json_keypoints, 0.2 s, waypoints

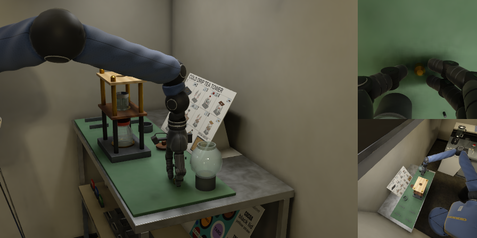R 788 -400 40, 0 3 -100, 4 100 3, 30, tips 0 -27 177, 15 26 178, -15 26 178. Base. Camera 482 -1605 643, 24 92 -31, 97 -25 1
{"arm": {"points": [787.0, -403.8, 159.9, 786.7, -425.3, 39.2, 788.6, -375.1, 40.7], "thumb": [0.0, -26.9, 176.8], "index": [15.2, 25.6, 178.1], "middle": [-15.2, 26.1, 178.4]}, "base": [0.0, 0.0, 0.000]}

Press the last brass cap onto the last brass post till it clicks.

{"arm": {"points": [786.9, -403.8, 157.9, 786.6, -425.7, 37.2, 788.6, -374.7, 38.7], "thumb": [0.0, -27.0, 176.8], "index": [15.2, 25.5, 178.0], "middle": [-15.2, 26.0, 178.5]}, "base": [0.1, -0.3, -0.001]}
